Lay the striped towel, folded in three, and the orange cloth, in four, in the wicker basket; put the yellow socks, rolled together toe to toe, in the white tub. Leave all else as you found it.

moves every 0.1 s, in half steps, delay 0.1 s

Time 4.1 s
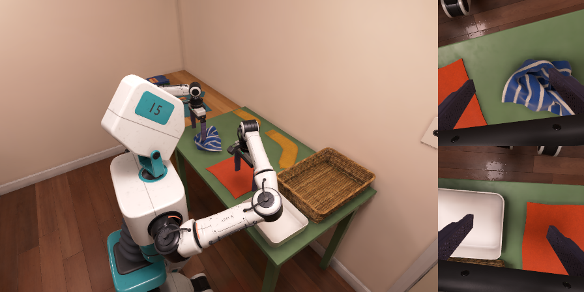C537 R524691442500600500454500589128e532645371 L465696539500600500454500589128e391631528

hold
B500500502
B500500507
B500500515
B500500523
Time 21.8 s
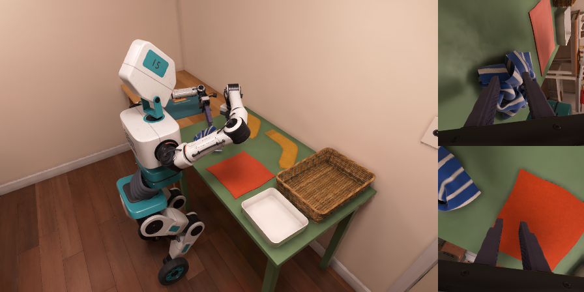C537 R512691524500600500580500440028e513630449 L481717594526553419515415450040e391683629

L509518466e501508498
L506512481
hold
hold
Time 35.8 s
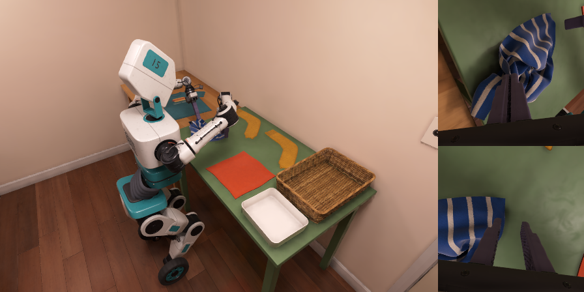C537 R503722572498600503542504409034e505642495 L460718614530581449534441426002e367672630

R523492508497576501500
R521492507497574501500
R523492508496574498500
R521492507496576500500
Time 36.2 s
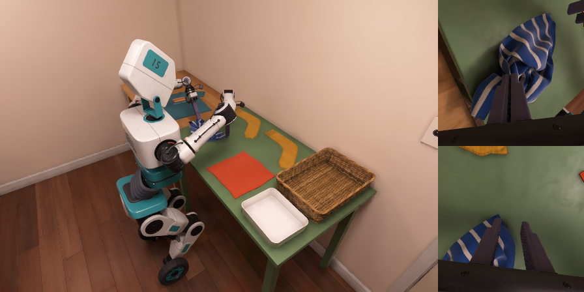C537 R508720574499600502485502401034e502641498 L460718614530581449534441426002e367672630

R521494507497576501500
R521494507498570499500
R513496505498542499500
hold
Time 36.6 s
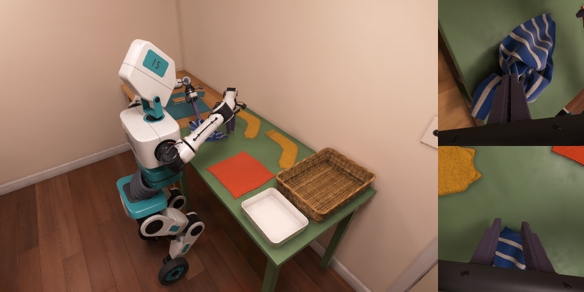C537 R512719575500600500437500423034e499642502 L460718614530581449533441426002e367672630

R500500500500502500500
hold
R500500500
R499502502500500500500
R493508508499508502500
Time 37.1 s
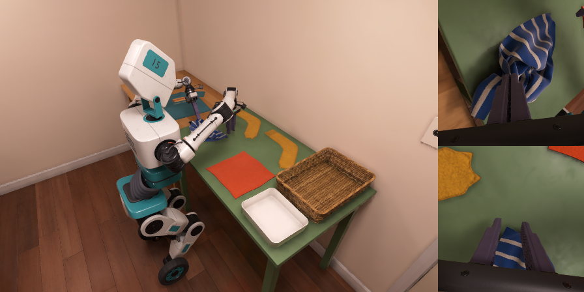C537 R512719576500600500435500424034e499642502 L460718614530581449533441426002e367672630

R487516516496516503500
R480524523496524503500 L500500500
R476532528496530503500
R479544525498528504500
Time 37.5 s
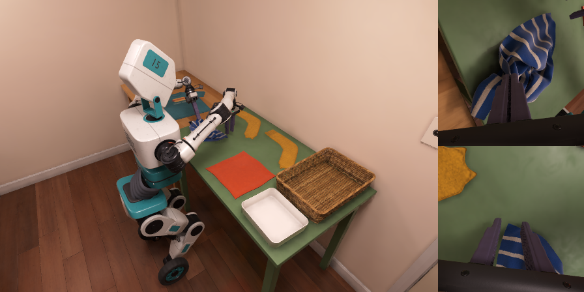C537 R510722579498600498427497432034e496645507 L460718614530581449534441426002e367672630

R485554519498520504500
R492544510499510502500e498536512
R498526504e506524501
R503510499
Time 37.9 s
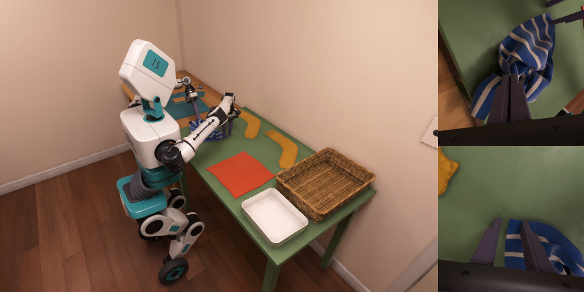C537 R506732583495600497417494444034e493654512 L460718614530581449534441426002e367672630

hold
R500504500
R500504500500500500466
hold
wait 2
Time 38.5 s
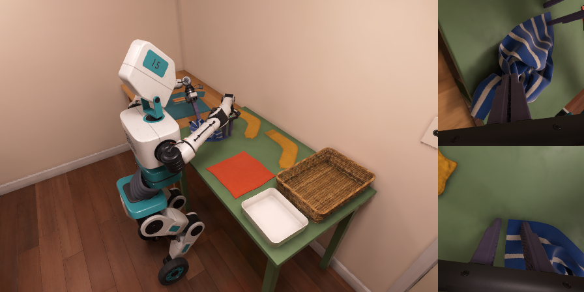C537 R506733583496600497417495445034e494655512 L460718614530581449533441426002e367673630

hold
hold
hold
hold
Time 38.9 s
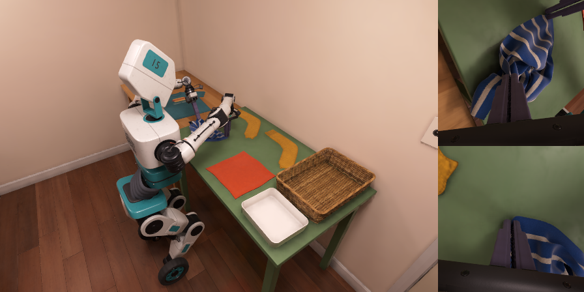C537 R506732583495600498417495445001e494655512 L460718614530581449533441426002e367673630

hold
R501502498
R500494496
R493460487
R485428481
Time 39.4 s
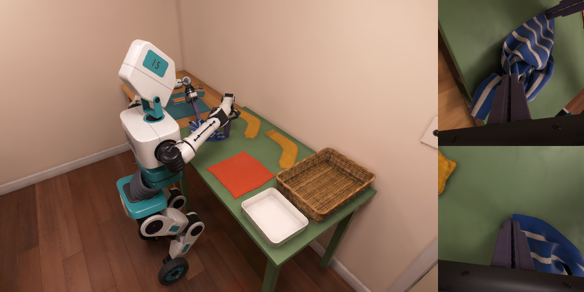C537 R506732583495600497417495445001e494654512 L460718614530581449533441426002e367673630

R488444484
R495482493
hold
hold
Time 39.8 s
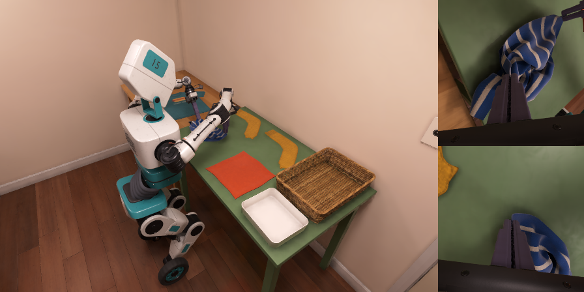C537 R504722580496600497417495444001e496647508 L460718614530581449533441426002e367673630

R500500500
R503492499501498498500 L499492497504502497500
R505478496506492494500 L498480492508508493500
R506458489509486491500 L496464486516512488500
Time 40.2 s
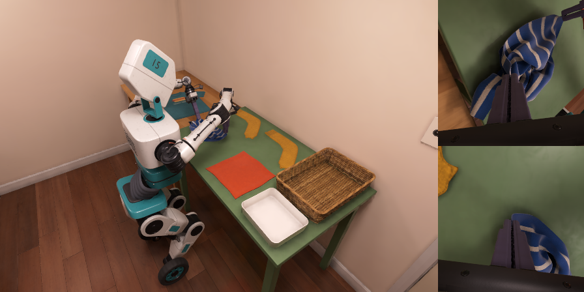C537 R504722580496600497417495444001e496646508 L460717613530581450533442425002e367672630

R509444484511480488500 L495452479522516485500
R511436483514478487500 L496444477524520481500
R510434485514476487500 L495442477524522481500
R510436485514476487500 L495442477524520481500
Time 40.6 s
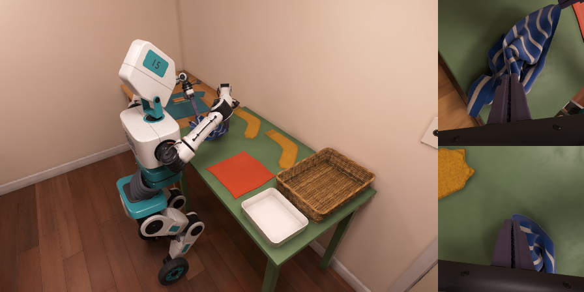C537 R506710577505600506426508433001e499635498 L459707610534584459517451414002e364670629

R510436482513476484500 L495444477524520481500
R511434483515478485500 L496442477524520481500
R513434484514478487500 L500440479524520481500
R516434484514478487500 L505440478524520481500
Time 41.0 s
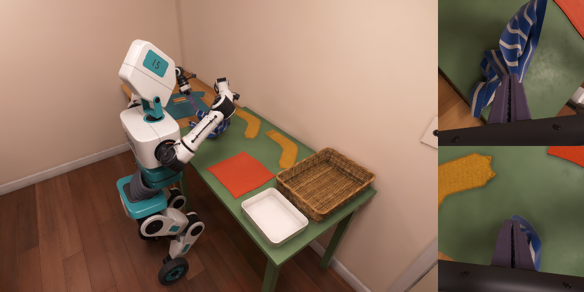C537 R508696573514597519441523423001e500625486 L458695605541586469497468405002e361667629

R519432483515482485500 L511438479526518482500e511478501
R524432481515490485500 L517436482529516484500
R527432483517496486500 L523434483531514485500
R532430483518500485500 L529432484531510485500
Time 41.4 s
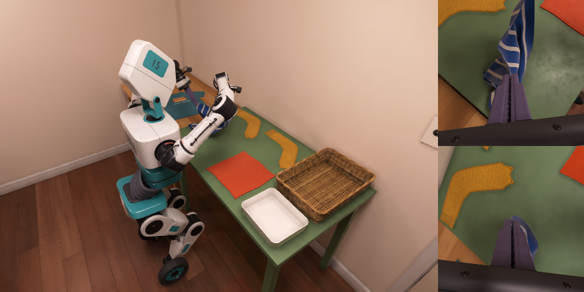C537 R513681570521592532454538420001e501620473 L460681600549585481481489402002e364662629

R536428481519504485500 L533428486532510483500
R536428481519504485500e491480445 L535428485532510483500
R536428481519502485500e492482448 L537428486532510483500
R536428481519502485500 L537428486532508483500
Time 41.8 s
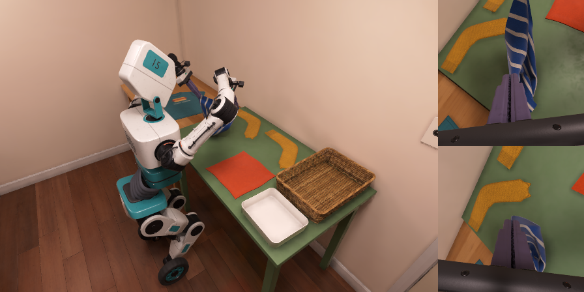C537 R520665566531584544458554427001e500615461 L467665597558581497473515405002e375655629

R537428482519502485500 L535428485532508483500
R537428482519502485500 L535430485534510484500
R537428482518502485500 L537428486534510484500
R528444486514502487500 L528444490525508488500
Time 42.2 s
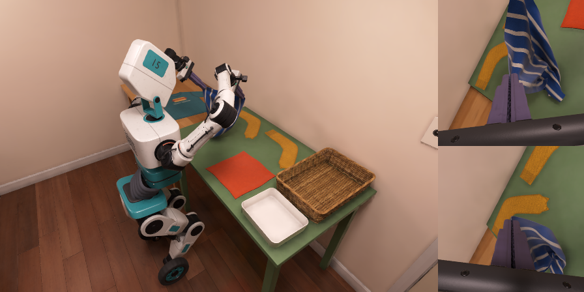C537 R528649561540573555464568436001e500614450 L475649594568572511470542414002e385645627

R513474493507502495500 L514474496
L504496500502500496500
hold
hold
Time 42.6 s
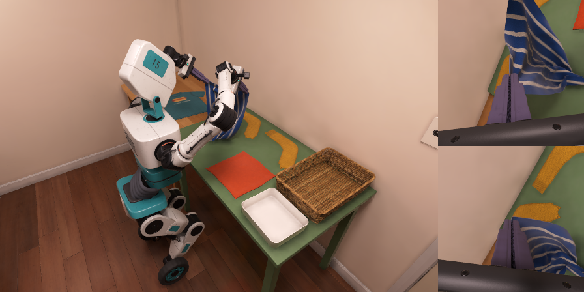C537 R532642559545567559467574441001e499614446 L479642592572567517470553420002e389641625

hold
hold
R500498500 L499498502e494494499
R500492500e496488498 L499490502e494486499
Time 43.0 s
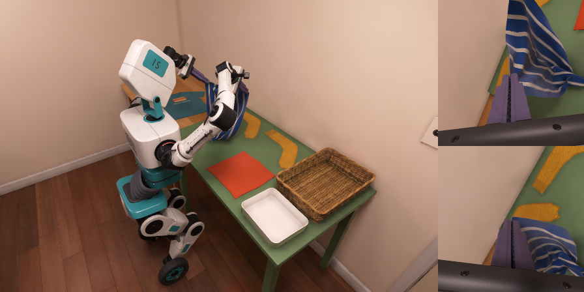C537 R532642559545567559467574441001e499613446 L479642592572567517470553420002e389641625

R500480500e496478498 L498478499e498476499
R500468500e500468500 L499466497e500466500
R500456500e500460500 L500458500e501458498
R500448500e499456502 L500448500e504454497
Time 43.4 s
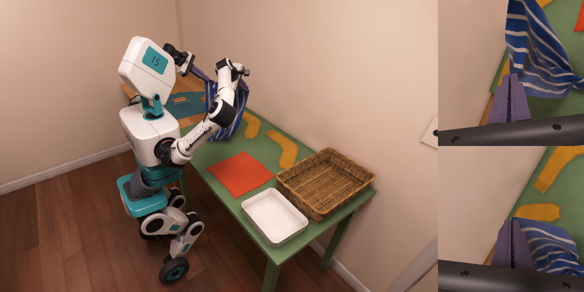C537 R532637559545567559467574441001e499609446 L478637592572567517470552420002e388636625

R500450500e497456501 L500450500e504454497
R500458500e500458500 L500456500e501458498
R500460500e501460498 L500460500e500460500
R500460500e501460498 L500460500e500460500
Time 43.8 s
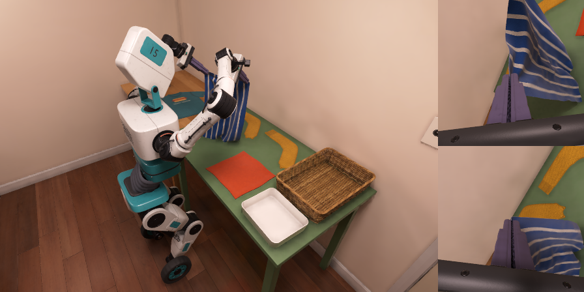C537 R532627559545567559467574441001e498599446 L479627592572567517470552420002e388626624

R500458500e500460500 L500460500e500458500
R500458500e500460500 L500460500e500458500
R500460500e500460500 L500458500e500460500
R500460500e500460500 L500460500e500460500
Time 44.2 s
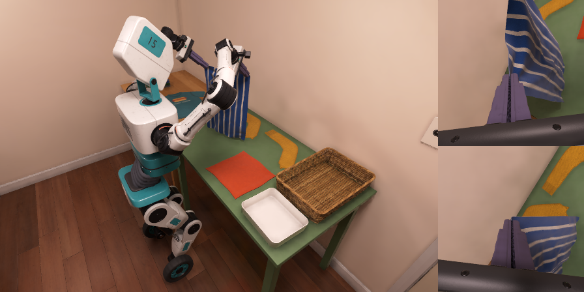C537 R532617559545567559467574441001e499590446 L479618592572567517470552420002e388617624

R500462500e501460498 L500462500e500460500
R500462500e501458498 L500462500e499460502
R500458500e498456499 L499458502e500458500
R500456500e498458499 L500456500e500458500
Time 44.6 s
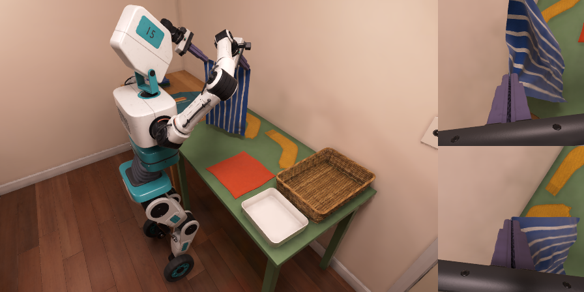C537 R532609559545567559467574441001e499581446 L479609592572567517470552420002e388608625

R500462500e501460498 L500462500e498460499
R500472500e504462497 L500472500e496464503
R503484499e502474496 L500484500e496478503
L500494500
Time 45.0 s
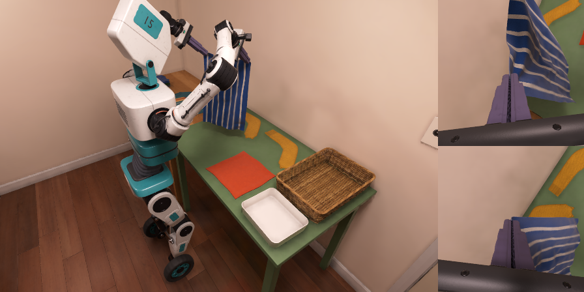C537 R532601559545567559467574441001e499572446 L479601592572567517470553420002e388600625

hold
hold
hold
hold
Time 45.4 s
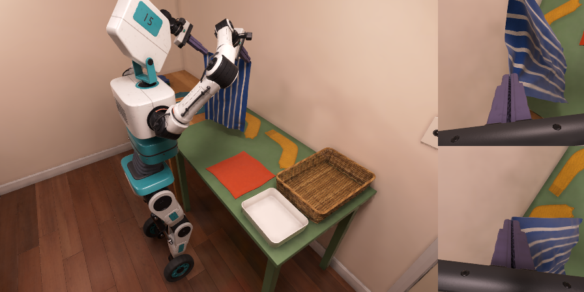C537 R532600559545567559467574441001e499571446 L479600592572567517470552420002e388599625

hold
hold
hold
B500500496
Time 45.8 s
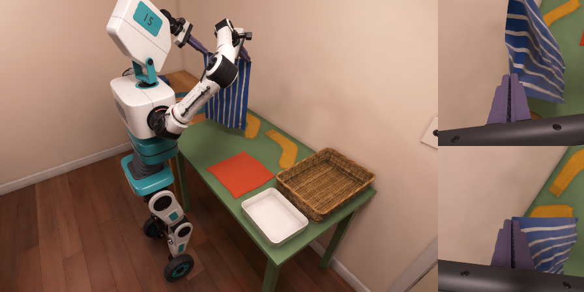C537 R532600559545567559467574441001e499571446 L479600592572567517470552420002e388599625

B500500490
R500500500 B499500483
B499500477
R499498497 B498500471
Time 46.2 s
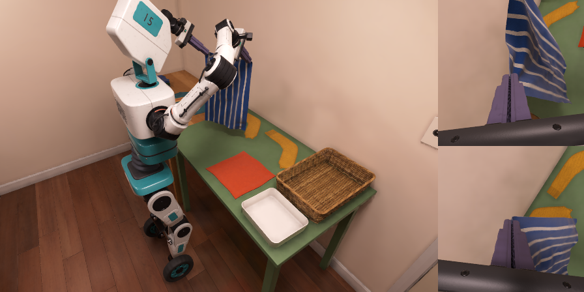C537 R534600556546567558465574442001e497571443 L481600590573567515468552421002e391599625

L501500498 B498500465
B498500458
R501500498 B498500452
B498500447
